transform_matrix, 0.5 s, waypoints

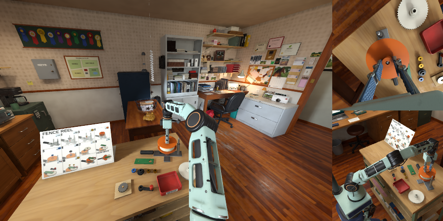R 640 -191 149, 1 0 -100, -91 41 0, 35. Camera 6 97 683, 84 -37 -39, -40 -92 0
matrix: -0.415 -0.910 0.005 0.640 -0.910 0.415 0.000 -0.191 -0.002 -0.005 -1.000 0.149; gripper: 0.035

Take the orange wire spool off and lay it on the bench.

matrix: -0.416 -0.910 0.001 0.639 -0.910 0.416 0.000 -0.192 -0.001 -0.001 -1.000 0.235; gripper: 0.023
